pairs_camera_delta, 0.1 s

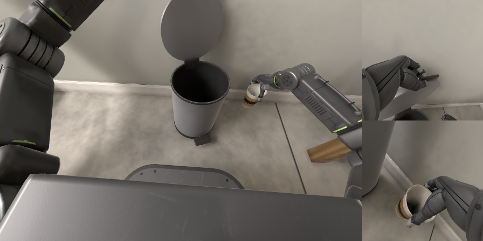R 351 -140 648, 0 49 87, -13 -87 48, 75, tips 13 -9 104, 17 79 106, 4 77 106, -10 74 102, -24 90 84. L 21 -418 412, 92 19 35, 7 78 -62, 3, tips 9 -34 103, 18 -48 104, 4 -52 106, -10 -71 102, -23 -72 92. Camera 759, 0 -50 -87

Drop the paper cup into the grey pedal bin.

R: position x=-1 y=-17 z=-36 rotation rx=+0.5 ry=-0.4 rz=-0.6 grip=-15 thumb thumb_x=-1 thumb_y=+10 thumb_z=+2 index index_x=+0 index_y=-2 index_z=+0 middle middle_x=+0 middle_y=-8 middle_z=-1 ring ring_x=+0 ring_y=-2 ring_z=+0 little little_x=+0 little_y=+0 little_z=+0 | L: position x=+0 y=+0 z=+0 rotation rx=+0.1 ry=+0.0 rz=+0.1 grip=-3 thumb thumb_x=+0 thumb_y=-10 thumb_z=-4 index index_x=+0 index_y=+4 index_z=-1 middle middle_x=+0 middle_y=+2 middle_z=-1 ring ring_x=+0 ring_y=+0 ring_z=+0 little little_x=+0 little_y=-1 little_z=+0
